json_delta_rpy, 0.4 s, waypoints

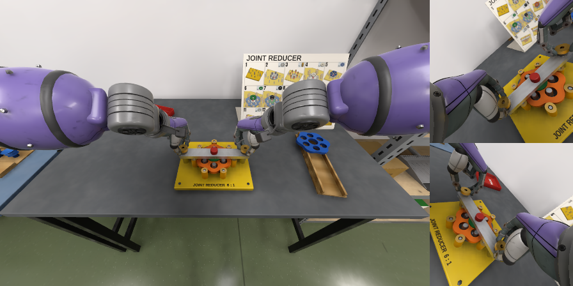R 486 -93 85, -1 -1 -100, 88 48 -1, 20, tips 15 29 124, 24 63 124, 6 66 124, -10 43 56. L 490 105 86, 0 0 -100, -98 20 0, 19, tips 13 -29 123, 24 -66 125, 6 -62 123, -10 -43 56. Base. Head 0 45. Camera 182 1 414, 71 0 -71, 0 -100 0

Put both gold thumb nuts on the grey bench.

{"right": {"position": {"x": 3.6, "y": -3.7, "z": 0.4}, "rotation": {"roll": 0.6, "pitch": -0.5, "yaw": 29.7}, "grip": 0.05, "thumb": {"thumb_x": 0.4, "thumb_y": 34.3, "thumb_z": -15.1}, "index": {"index_x": -3.1, "index_y": -12.9, "index_z": -5.0}, "middle": {"middle_x": -0.6, "middle_y": -17.1, "middle_z": -7.5}, "ring": {"ring_x": 0.0, "ring_y": -0.7, "ring_z": 0.5}}, "left": {"position": {"x": 0.5, "y": -4.3, "z": 0.6}, "rotation": {"roll": 0.1, "pitch": -0.3, "yaw": 30.0}, "grip": 0.04, "thumb": {"thumb_x": 9.0, "thumb_y": -36.1, "thumb_z": -17.0}, "index": {"index_x": -2.9, "index_y": 20.4, "index_z": -7.5}, "middle": {"middle_x": -0.6, "middle_y": 10.8, "middle_z": -4.2}, "ring": {"ring_x": 0.0, "ring_y": 0.2, "ring_z": 0.1}}, "base": {"forward": 0.1, "left": -0.1, "turn_left": 0.0}, "head": {"pan": 0.1, "tilt": -0.1}}
